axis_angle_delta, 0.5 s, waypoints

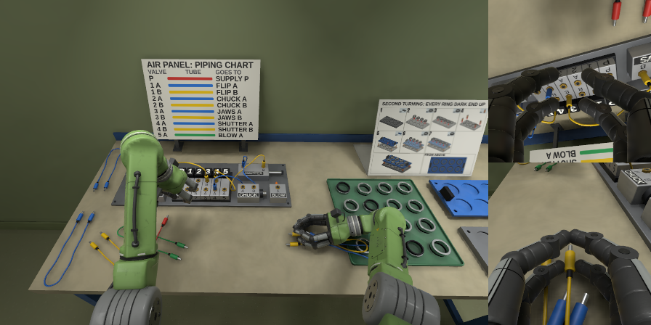R 488 -177 34, 8 93 -37, 100 -8 -1, 0, tips 18 -5 147, 18 6 148, -18 12 147, -18 -13 147. L 551 188 159, 29 -10 -95, 34 94 0, 22, tips 18 19 146, 18 -19 147, -18 -19 146, -18 19 146. Base. Head 0 46. Camera 114 -1 739, 70 0 -72, 0 -100 0

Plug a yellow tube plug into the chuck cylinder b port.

right position: 0.0 0.2 3.5; rotation: 0.99 -0.08 -0.08 4.6; gripper: 0.1; thumb: 0.0 0.6 -0.3; index: 0.0 -1.0 -0.5; middle: 0.0 -0.9 -0.3; ring: 0.0 0.9 -0.3
left position: 0.0 0.0 0.0; rotation: 0.87 -0.41 0.26 0.1; gripper: 2.1; thumb: 0.0 -0.1 0.0; index: 0.0 0.0 0.0; middle: 0.0 0.0 0.0; ring: 0.0 0.0 0.0
base: 0.0 0.1 0.0
head: 0.0 0.5
